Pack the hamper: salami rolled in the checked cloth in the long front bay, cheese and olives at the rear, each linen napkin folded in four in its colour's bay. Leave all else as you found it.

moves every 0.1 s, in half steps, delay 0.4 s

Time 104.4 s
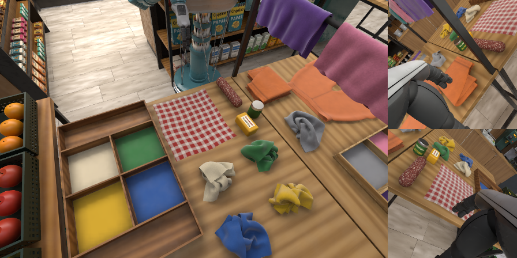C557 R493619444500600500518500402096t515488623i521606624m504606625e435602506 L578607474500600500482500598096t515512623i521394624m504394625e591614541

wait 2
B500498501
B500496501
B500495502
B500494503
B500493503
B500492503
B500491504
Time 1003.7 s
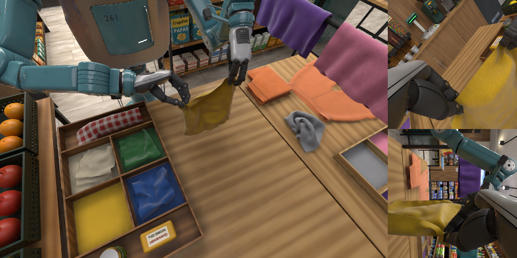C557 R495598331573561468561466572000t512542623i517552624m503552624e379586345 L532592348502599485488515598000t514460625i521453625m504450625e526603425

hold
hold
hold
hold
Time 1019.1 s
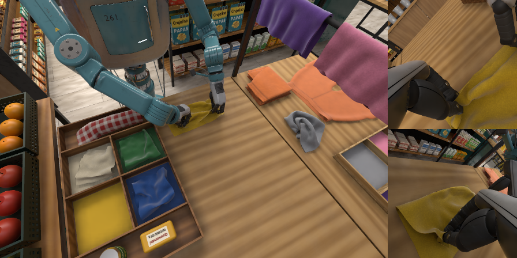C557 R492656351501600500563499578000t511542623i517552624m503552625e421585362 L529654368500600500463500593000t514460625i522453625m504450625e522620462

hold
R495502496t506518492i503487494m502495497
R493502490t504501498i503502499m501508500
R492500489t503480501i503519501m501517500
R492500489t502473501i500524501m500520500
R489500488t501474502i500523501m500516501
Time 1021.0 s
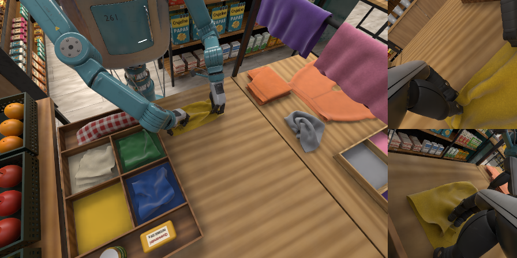C557 R488656346500600500563500578051t515514624i521580625m504579625e421585361 L529655368500600500463500593000t514460625i521453625m504450625e522620462

L506502490499496498500t501510500i500488500m500492500
L503502494t500503500i500496500m500496500
hold
Lt500499500i500501500
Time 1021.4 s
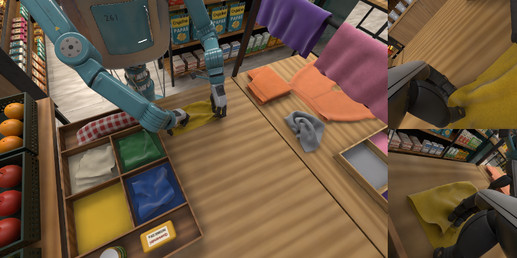C557 R488656346500600500563500578051t515514624i521580625m504579625e421585361 L530655366500600500459500591024t515473624i521434626m504435625e521620459

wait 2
L503500496500496500500
L510500493501494502500
L514500488499492503500
L517500485498490501500
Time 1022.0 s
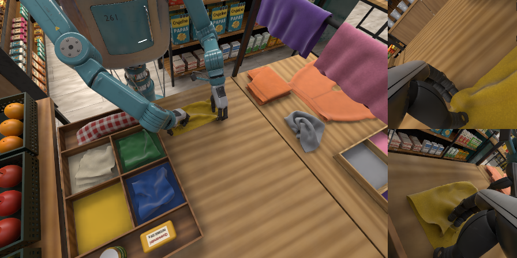C557 R488656346500600500563500578051t515514624i521580625m504579625e421585361 L531655365501600500458500591030t515476624i521430625m504431625e521620459

L519500484500488500500
L520500483500490500500
L521500484500492500500
L522500486500494500500
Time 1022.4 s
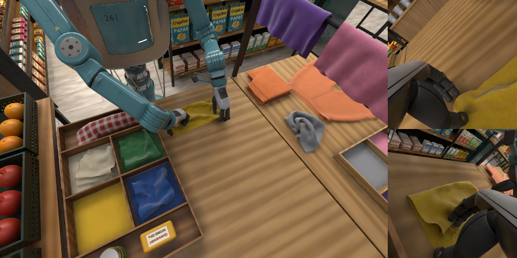C557 R488656346500600500563500578051t515514624i521580625m504579625e421585361 L533655362499600499453500588030t515476624i521430625m504431625e520620456

L519498488500494500500
L511500492
L506500495
hold
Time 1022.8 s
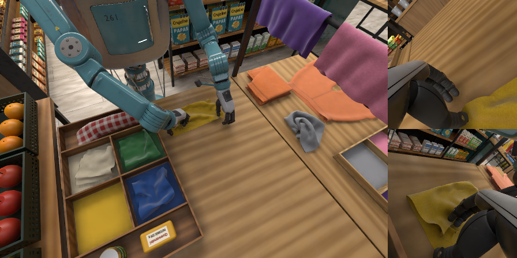C557 R488656346500600500563500578051t515514624i521580625m504579625e421585361 L538655359499600500447500585030t515476624i521430625m504431625e520620452

hold
hold
L500490500499498498500
L503476501499496498500
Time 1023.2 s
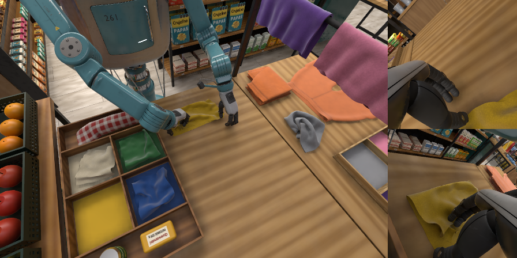C557 R488656346500600500563500578051t515514624i521580625m504579625e421585361 L539655358499600500446500584030t515476624i521430625m504431625e520619450

L503464501499496498500
L503458501498494496500
L500458504498494496500
L495460512496494497500
L492462524496494497500
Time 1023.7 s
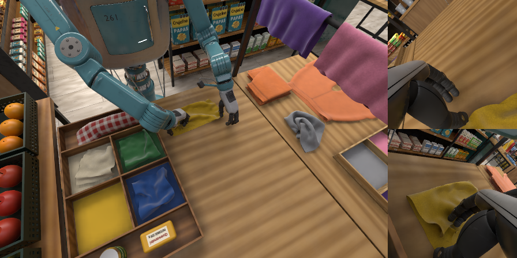C557 R488656346500600500563500578051t515514624i521580625m504579625e421585361 L540653358500600499445501583030t515476624i521430625m504431625e520619450

L489464535499494498500
L487466540499494498500
L486472546499494498500
L484478547497494499500
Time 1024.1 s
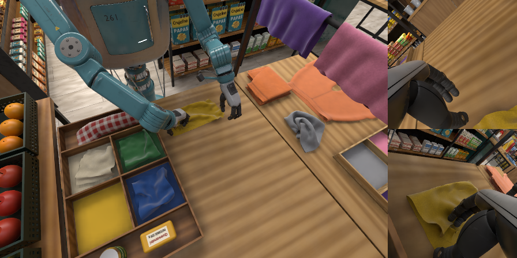C557 R488656346500600500563500578051t515514624i521580625m504579625e421585361 L539644359502600497441504581030t515476624i521430625m504431625e521619450

L484484547497496499500
L485492544499494498500
L484500542499494498500
L482502543499494498500
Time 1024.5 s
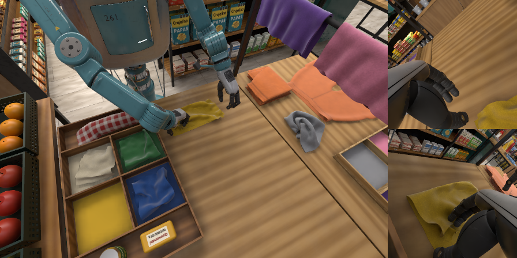C557 R488656346500600500563500578051t515514624i521580625m504579625e421585361 L536636369504600495437506578030t515476624i521430625m504431625e521620457

L483500545500492500500
L483500545500492500500e495502539
L483502545500494500500
L485502537500496500500
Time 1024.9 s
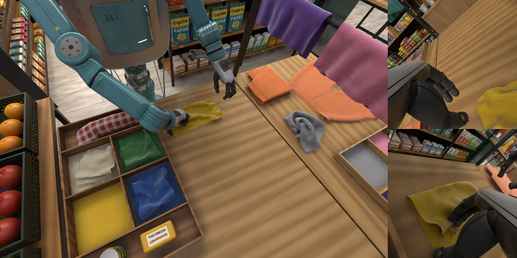C557 R488656346500600500563500578051t515514624i521580625m504579625e421585361 L533635377505600494435508575030t515476624i521430625m504431625e519621464

L490500528502496499500
L494500514
hold
L500500500500500500500
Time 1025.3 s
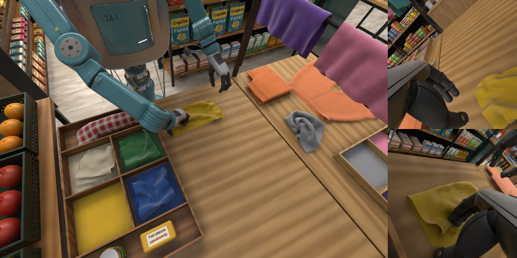C557 R488656346500600500563500578051t515514624i521580625m504579625e420585361 L529635388506600493431509571030t515476624i521430625m504431625e517622474

hold
R500498500
R500492500
R500484500500502500500
R500480500
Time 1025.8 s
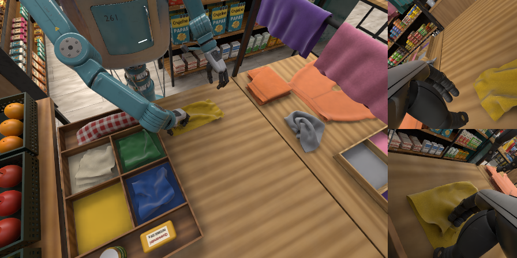C557 R488656346500600500563500578051t515514624i521580625m504579625e420585361 L528635390507600494430509570030t515476624i521430625m504431625e516622475

R500480500499502498500
R500488500
hold
hold
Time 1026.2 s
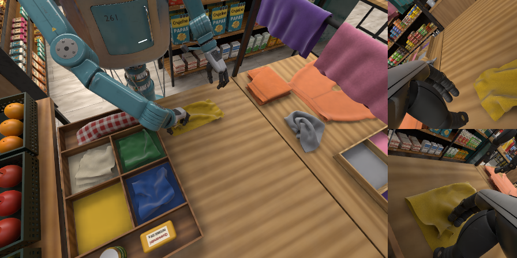C557 R488654346500600500564500577051t515514624i521580625m504579625e418585359 L528635390507600494430509570030t515476624i521430625m504431625e516622475

R504500503t500503500i500497500m500498500
R506500503502502499500t500509500i500492500m500492500
R512498505504502498500t500512500i500488500m500488500
R513498504t500511500i500488500m500488500
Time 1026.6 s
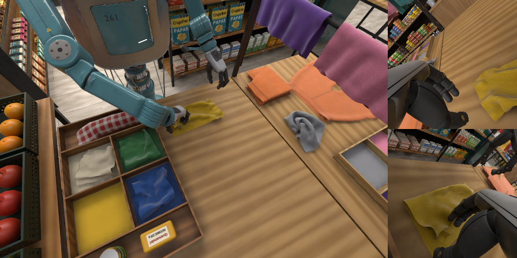C557 R488651346500600500564500577051t515514624i521580625m504579625e416584357 L528635390507600494430509570030t515476624i521430625m504431625e516622475

R514500506502502499500t500510500i500488500m500488500
R514500506502502499500t500509500i500495500m500495500
R512500505502502499500t500504500i500495500m500495500
R510498502502500499500t500502500m500497500
